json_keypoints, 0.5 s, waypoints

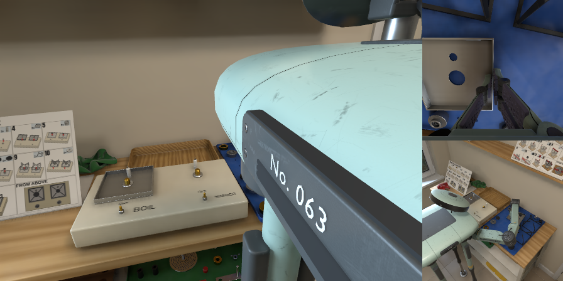R 669 -110 25, 0 0 -100, -97 -24 0, 3. Base. Camera -74 233 443, 91 -13 -39, -15 -99 -4
{"arm": {"points": [668.9, -110.0, 145.0, 680.1, -107.2, 25.1, 658.2, -112.7, 25.0]}, "base": [0.0, 0.0, 0.000]}

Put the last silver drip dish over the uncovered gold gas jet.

{"arm": {"points": [662.3, -97.6, 276.0, 671.8, -94.3, 156.0, 652.9, -100.7, 156.0]}, "base": [-0.1, 0.0, 0.000]}
